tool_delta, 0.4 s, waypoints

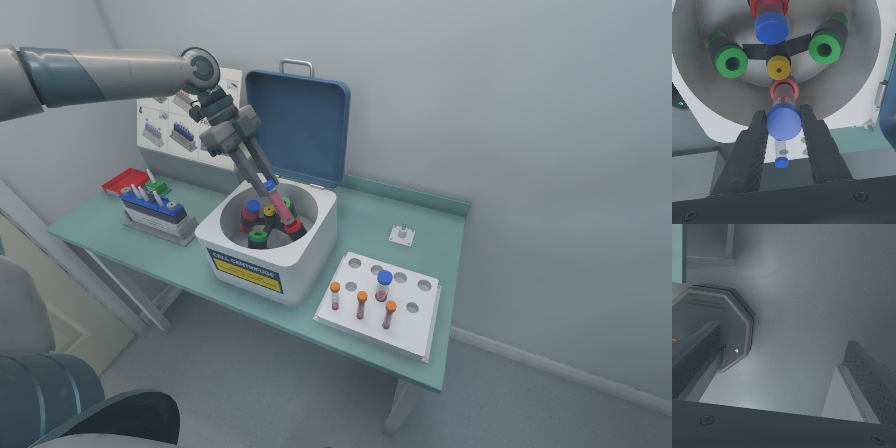R 536 207 104, 0 100 0, 94 0 -35, 128. L -160 425 544, 39 91 -16, 38 0 93, 34. Base. Head 21 45. Camera 687, 0 71 70, 100 0 0

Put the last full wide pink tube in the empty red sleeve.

R500500500500500500500 L499500531500500500494 B500500500
